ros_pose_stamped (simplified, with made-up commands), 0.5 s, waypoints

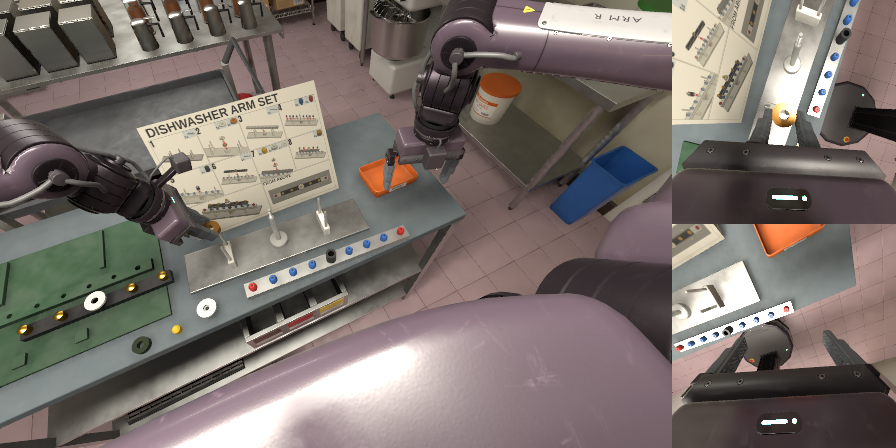R 419 -332 1023, -1 0 -100, -26 -97 0, 110. L 504 97 975, 9 -36 -93, -97 -23 0, 33. Base. Camera 120 -28 1478, 49 -21 -85, -39 -92 0
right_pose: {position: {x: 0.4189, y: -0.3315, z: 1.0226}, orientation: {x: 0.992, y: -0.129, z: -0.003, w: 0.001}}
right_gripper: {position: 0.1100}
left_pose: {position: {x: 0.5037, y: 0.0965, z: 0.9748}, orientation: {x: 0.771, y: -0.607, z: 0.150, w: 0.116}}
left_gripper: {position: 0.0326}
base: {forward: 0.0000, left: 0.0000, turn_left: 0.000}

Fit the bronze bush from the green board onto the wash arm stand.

right_pose: {position: {x: 0.4187, y: -0.3321, z: 1.0224}, orientation: {x: 0.992, y: -0.129, z: -0.003, w: 0.000}}
left_pose: {position: {x: 0.5156, y: -0.0159, z: 0.9873}, orientation: {x: 0.702, y: -0.686, z: 0.139, w: 0.132}}
left_gripper: {position: 0.0000}
base: {forward: 0.0000, left: -0.0001, turn_left: 0.000}
